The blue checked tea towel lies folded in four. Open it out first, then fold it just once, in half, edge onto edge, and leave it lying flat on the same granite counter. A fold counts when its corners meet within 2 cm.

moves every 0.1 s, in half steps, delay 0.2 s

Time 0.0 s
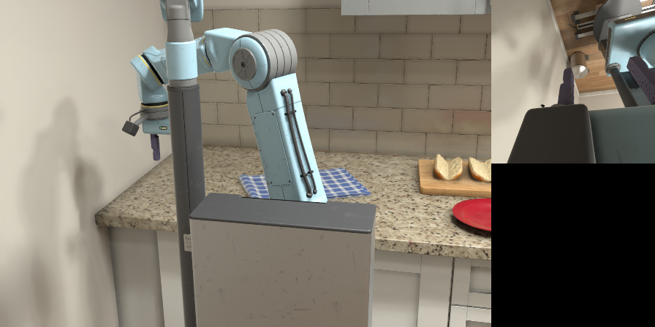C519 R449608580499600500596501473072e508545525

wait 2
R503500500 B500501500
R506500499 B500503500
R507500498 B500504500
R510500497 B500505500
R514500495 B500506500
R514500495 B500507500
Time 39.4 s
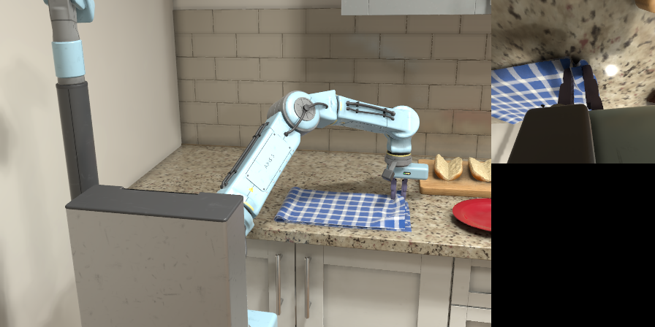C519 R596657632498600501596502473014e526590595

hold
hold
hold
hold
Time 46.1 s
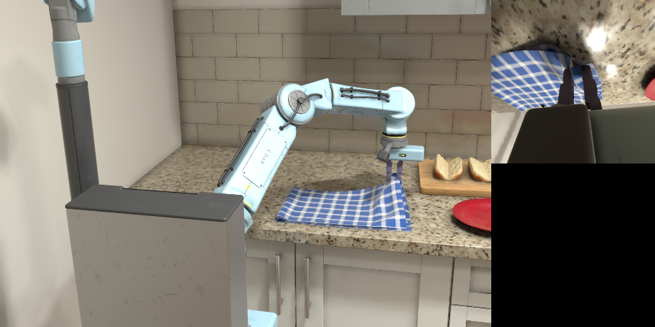C519 R593645633498600500596502473013e523585593

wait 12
R503508500
R504518498
R507526498
R507526498
R507528498500500497500
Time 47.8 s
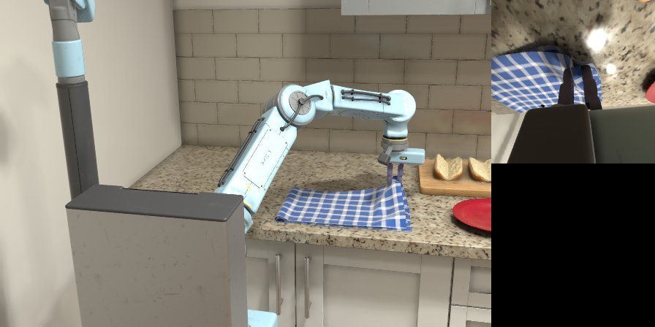C519 R594648633498600501596502473013e524586594

R506528499
R506524499
R507520498498500499510e500512510
R503512500498500499508e497508508
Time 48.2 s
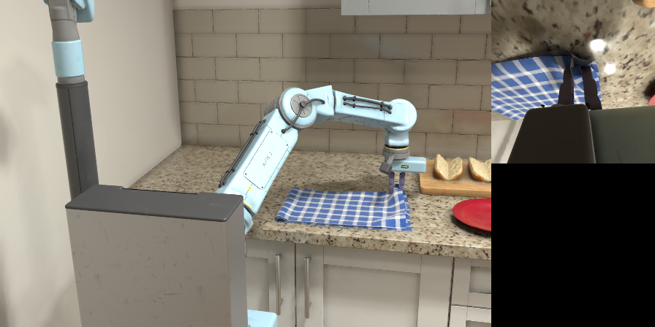C519 R595653633499600500596501473013e525588594

Re498504503
hold
R501498498500500500510
hold
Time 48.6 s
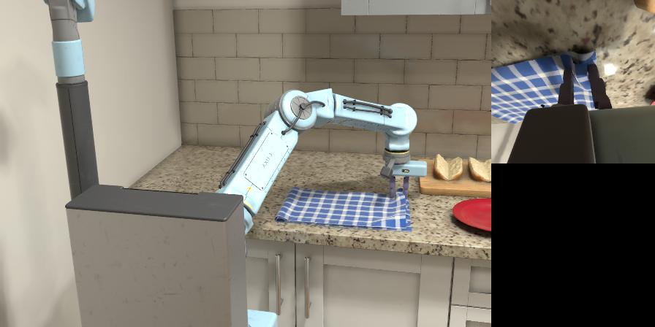C519 R595655633500600500596500473021e525589596

R501498498500500500519
R500498500
R500496500500500500506
R500492500
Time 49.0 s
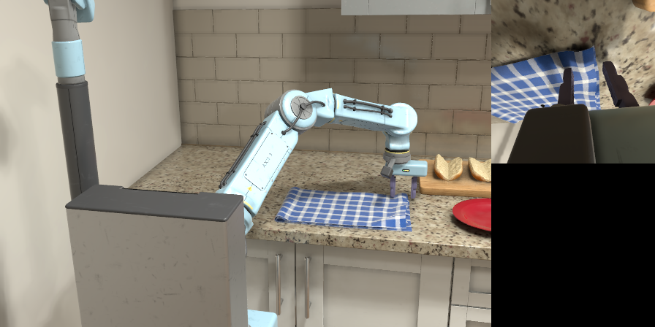C519 R596655632500600500596500473040e525589596

R500490500
R500486500
R500484500
R500484500
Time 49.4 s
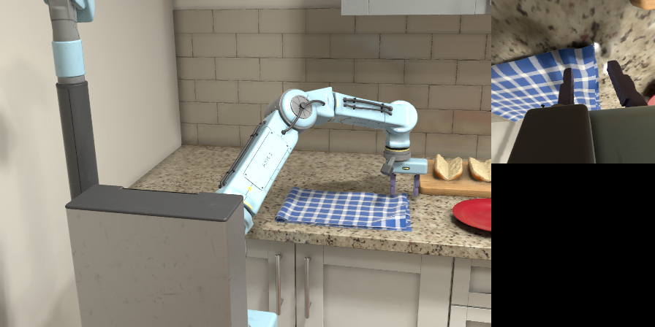C519 R595653632500600500596500473046e525589595

R500488500
hold
hold
hold
